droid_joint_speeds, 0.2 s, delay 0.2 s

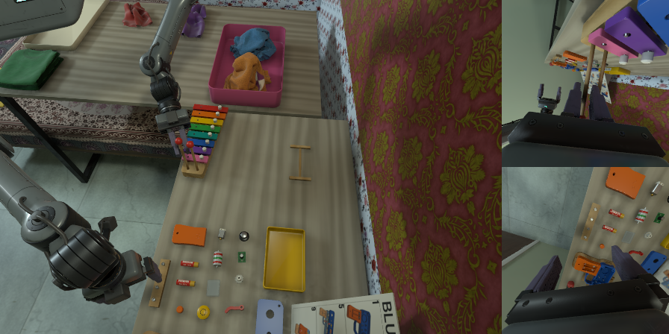R joints 28 -15 -26 66 1 -97 29, 533 32 975, 0 0 -100, 0 100 0, 94. L joints -49 37 -42 109 50 12 21, 187 230 918, 92 -7 -38, 8 100 0, 19. Torso joints 600. Base. Camera 747 213 1618, -50 22 -84, 41 91 0

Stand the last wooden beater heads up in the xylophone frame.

[0.00, 0.00, 0.00, 0.00, 0.00, 0.00, 0.00, 0.00, -0.23, 0.04, -0.03, 0.02, 0.13, 0.20, 0.02, 0.79, 0.000, 0.000, 0.000, 0.00]
